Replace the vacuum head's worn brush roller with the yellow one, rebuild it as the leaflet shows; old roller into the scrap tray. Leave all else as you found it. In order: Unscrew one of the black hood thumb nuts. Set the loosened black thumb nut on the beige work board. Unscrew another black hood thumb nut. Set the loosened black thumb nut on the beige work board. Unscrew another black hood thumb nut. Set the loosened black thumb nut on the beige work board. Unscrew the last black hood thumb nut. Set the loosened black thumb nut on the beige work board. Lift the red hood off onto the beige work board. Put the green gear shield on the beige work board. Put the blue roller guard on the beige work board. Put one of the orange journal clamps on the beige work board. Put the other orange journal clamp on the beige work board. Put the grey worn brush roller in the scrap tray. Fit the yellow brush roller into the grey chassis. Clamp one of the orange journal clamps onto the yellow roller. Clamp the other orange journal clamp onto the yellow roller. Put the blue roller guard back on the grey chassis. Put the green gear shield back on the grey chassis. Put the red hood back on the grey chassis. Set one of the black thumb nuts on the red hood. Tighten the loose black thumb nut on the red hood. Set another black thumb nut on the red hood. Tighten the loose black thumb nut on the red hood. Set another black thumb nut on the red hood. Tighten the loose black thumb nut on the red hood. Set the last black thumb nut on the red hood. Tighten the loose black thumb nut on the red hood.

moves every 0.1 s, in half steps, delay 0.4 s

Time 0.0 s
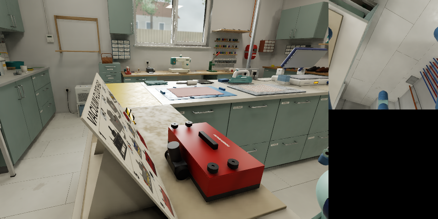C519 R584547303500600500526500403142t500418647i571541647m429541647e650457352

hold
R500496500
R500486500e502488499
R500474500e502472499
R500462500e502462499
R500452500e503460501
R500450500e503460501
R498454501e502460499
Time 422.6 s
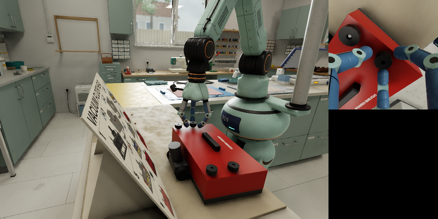C519 R526559396500600500589500546036t500474647i522513646m477513647e569434437

R500500500500502500500t500506500i496498500
Rt500506500i496498500m504497500
R500500500500504500500t500506500i496498500m504497500
R500500500500512500500t500500499i496497500m505497500
R501500502500548500500t500502499i500499500m502499499
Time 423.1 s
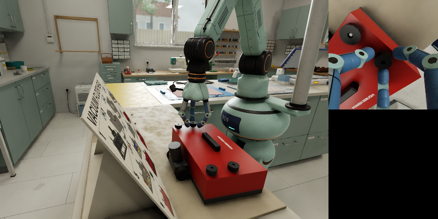C519 R526559396500600500589500546028t500479647i519511646m481511647e569434437

R501500502500586500500t500508497i494496497m507496496
R500500500500604500500t500514495i487494494m512492493
R500500500500610500500t500517492i483492490m516489490
R503500501500610500500
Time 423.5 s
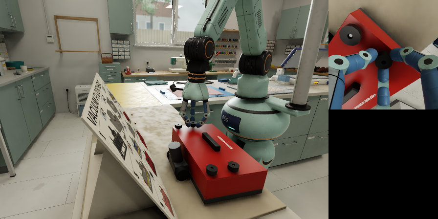C519 R526559396500600500593500537022t500481647i517509647m483510648e570434437

R503500501500608500500t500515493i484491491
R502500499500610500500t500514493
R502500499500608500500m516491491
R502500499500612500500
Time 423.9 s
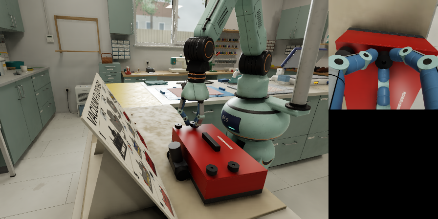C519 R526559396500600500588500453019t500483647i515509646m484509646e569434438

R502500499500612500500
R502500499500610500500
R502500499500608500500
R500500500500610500500
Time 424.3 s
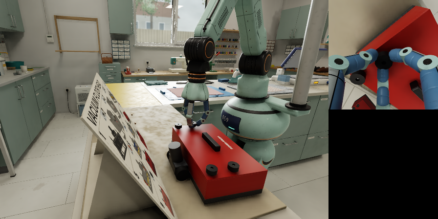C519 R526559396500600500536500407019t500483647i515509646m484509646e570434437

R500500500500608500500
R499500498498608501500
R499500498498610501500
R499498498500608500500
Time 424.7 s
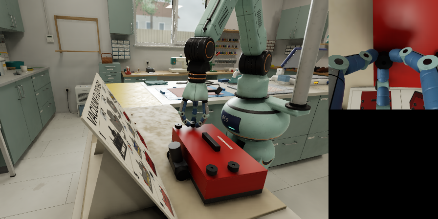C519 R526560396500600501456500410019t500483647i515509646m484509646e570434437

R499500498500610500500
R497500499500612500500
R498500501500610500500
R498500501500610500500
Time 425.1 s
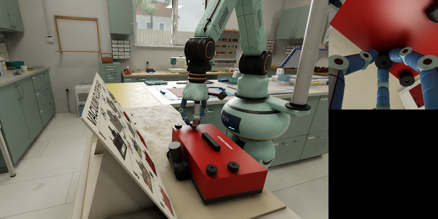C519 R526560396500600500402500480019t500483647i515509646m484509646e570434437

R498500501500608500500
R498500501500610500500
R499500503501610502500
R499500503501610502500
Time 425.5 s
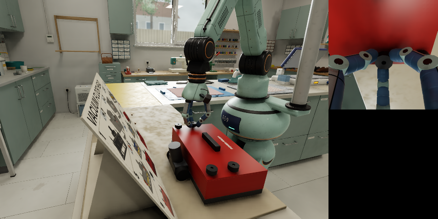C519 R526560396501600500419500558019t500483647i515509646m485509646e569434437

R499500503500610500500
R499500503500612500500
R499500503500604500500
R501500502500564500500
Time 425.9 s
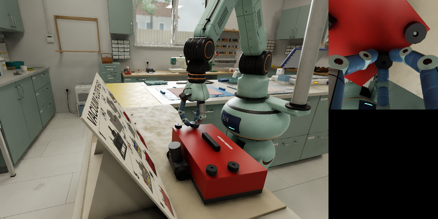C519 R526560396500600500477500597019t500483647i515509646m484508646e569434437

hold
R501500502502504499500
hold
hold
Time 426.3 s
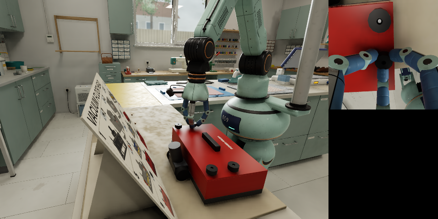C519 R526560396500600499551500586019t500483647i515509646m484508646e569434438

R501500502500498500500t500511495i488492494m512494494
R501500502500496500500t500504498i496497498m504498498
R501500502500496500500t500499500i501501500m499500500
R501500502500488500500t500497500i503502500m497502500
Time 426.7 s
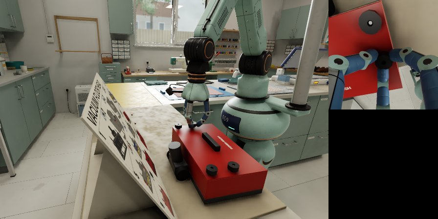C519 R526560396500600500554500584019t500483647i515509646m484508646e569434437

R501500502500452500500t500496500i504503500m496503500
R501500502500412500500t500492499i507504500m494505500
R500498500500394500500i504502500m496503500
R499498498500392500500t500497500
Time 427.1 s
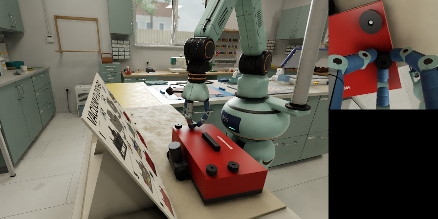C519 R526560396500600500550500586024t500481647i517510646m482509646e569434437

R500500500500392500500
R500500500500388500500
R498500501500390500500
R500500500500392500500
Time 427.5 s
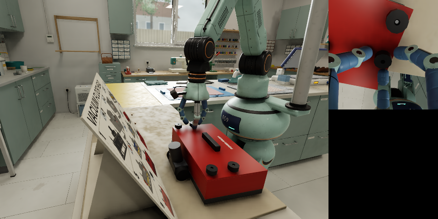C519 R526559396500600500471500596036t500473647i522513646m478513646e570434438

R500502500500392500500
R500500500500390500500
R500500500500390500500
R500500500500390500500
